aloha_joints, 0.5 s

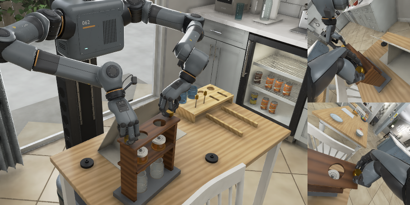R joints 73 75 -88 121 44 -63 90, 590 -198 307, 0 0 -100, 98 -19 0, 22, tips 17 26 123, 25 64 124, 6 64 125, -13 42 57. L joints 67 50 -64 97 106 -61 -44, 554 26 305, 0 0 -100, 11 99 0, 21, tips 17 -27 124, 25 -63 124, 6 -64 124, -14 -43 56. Torso joints 736. Base. Camera 1259 -703 937, -64 58 -51, 66 75 3
[1.176, 0.880, -1.117, 1.696, 1.855, -1.073, -0.768, 0.22, 0.017, -0.027, 0.124, 0.025, -0.063, 0.124, 0.006, -0.064, 0.124, -0.014, -0.043, 0.056, 1.268, 1.304, -1.530, 2.112, 0.761, -1.101, 1.573, 0.23, 0.017, 0.026, 0.123, 0.025, 0.064, 0.124, 0.006, 0.064, 0.125, -0.013, 0.042, 0.057, 0.736, 0.000, 0.000, 0.000]

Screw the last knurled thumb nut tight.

[1.176, 0.881, -1.117, 1.696, 1.856, -1.074, -0.768, 0.06, 0.019, -0.052, 0.116, 0.025, -0.051, 0.120, 0.006, -0.050, 0.118, -0.013, -0.043, 0.056, 1.298, 1.141, -1.502, 2.036, 0.853, -1.487, 1.999, 0.08, 0.018, 0.041, 0.120, 0.024, 0.057, 0.122, 0.006, 0.056, 0.122, -0.013, 0.042, 0.057, 0.736, 0.000, 0.000, 0.000]
